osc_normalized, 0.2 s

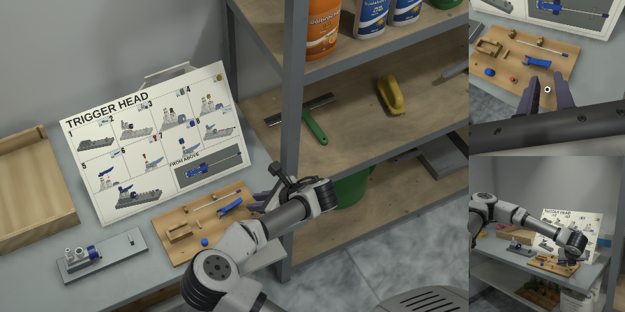R 756 159 74, 44 59 -67, 80 -60 -1, 23. Base. Camera -91 262 1422, 59 -4 -80, -12 -99 -4

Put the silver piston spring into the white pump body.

[-0.002, -0.001, -0.005, 0.000, 0.000, 0.000, 0.59, 0.000, 0.000, 0.000]
